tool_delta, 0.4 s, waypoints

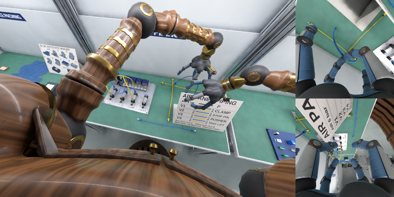R 261 530 313, -57 81 12, -74 -44 -51, 69, tips 0 -44 179, 44 0 179, 0 44 179, -44 0 179. L 356 595 541, 0 100 0, -33 0 -95, 0, tips 0 8 163, 116 1 177, 0 -9 163, -116 0 177. Base. Camera 872, 0 86 50, 100 0 0

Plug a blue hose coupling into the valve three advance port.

R500500500500500500501t500500500i500500500m500500500r500500500 L499500499501500501500t500482484i500500500m500527475r500500500 B500500500
